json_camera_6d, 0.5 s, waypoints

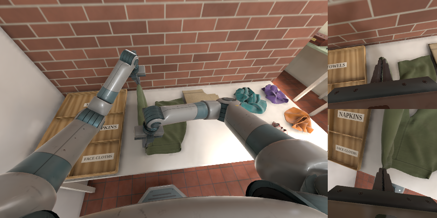R -103 194 643, -25 63 73, 94 -2 33, 3. L -180 -189 824, -5 20 98, 99 -9 7, 4. Base. Head -7 51. Camera 1565, 0 -63 -78
{"right": {"position": [-0.103, 0.194, 0.643], "rotation": [-0.221, -0.774, 0.593, 0.944, -0.016, 0.331], "gripper": 0.003}, "left": {"position": [-0.180, -0.189, 0.824], "rotation": [-0.102, -0.976, 0.193, 0.993, -0.090, 0.073], "gripper": 0.004}, "base": [0.000, 0.000, 0.000], "head": [-0.114, 0.884]}

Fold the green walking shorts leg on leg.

{"right": {"position": [-0.066, 0.184, 0.642], "rotation": [-0.198, -0.775, 0.600, 0.937, 0.029, 0.347], "gripper": 0.003}, "left": {"position": [-0.123, -0.197, 0.827], "rotation": [-0.103, -0.976, 0.190, 0.993, -0.091, 0.070], "gripper": 0.000}, "base": [0.000, 0.000, 0.000], "head": [-0.114, 0.884]}
